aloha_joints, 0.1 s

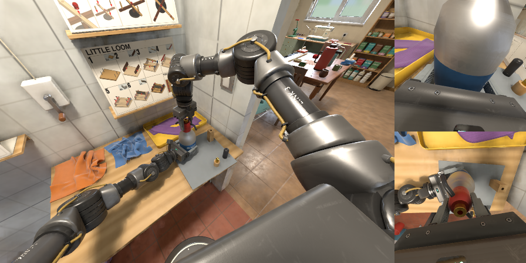R joints 108 13 -118 76 -71 23 125, 609 -164 219, 0 0 -100, 46 -89 0, 47. L joints 50 3 -88 60 8 6 -126, 616 -174 65, 46 -87 -17, -89 -46 0, 92. Torso joints 790. Base. Head -22 45. Camera 124 -31 669, 66 -26 -70, -37 -93 0
[0.868, 0.052, -1.534, 1.045, 0.133, 0.097, -2.191, 0.83, 1.885, 0.221, -2.066, 1.319, -1.237, 0.404, 2.181, 0.43, 0.790, 0.000, 0.000, 0.000, -0.379, 0.781]

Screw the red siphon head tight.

[0.869, 0.051, -1.534, 1.044, 0.133, 0.094, -2.192, 0.73, 1.878, 0.220, -2.055, 1.307, -1.248, 0.400, 2.361, 0.40, 0.789, 0.000, 0.000, 0.000, -0.381, 0.780]
